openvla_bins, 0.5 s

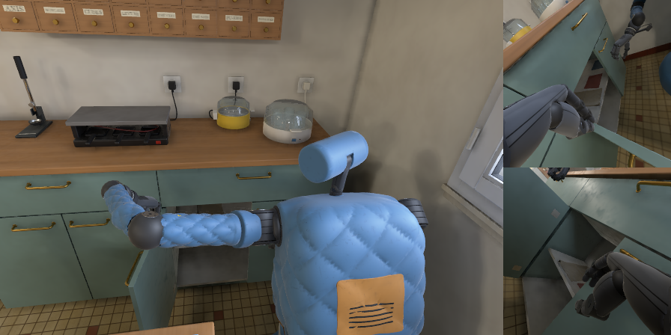R 70 342 1325, -45 58 68, -68 -72 16, 36, tips 17 21 124, 26 73 125, 6 73 125, -15 73 121. L -379 209 1097, -4 86 52, -62 38 -68, 0, tips 16 -42 124, 24 -53 125, 6 -53 124, -13 -52 121. Camera 1462, 5 -86 -51

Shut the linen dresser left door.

128 128 128 128 128 128 96 128 128 128 128 128 128 128 128 128 128 128 128 84 166 131 127 148 140 0 128 128 128 128 128 128 128 128 128 128 128 128
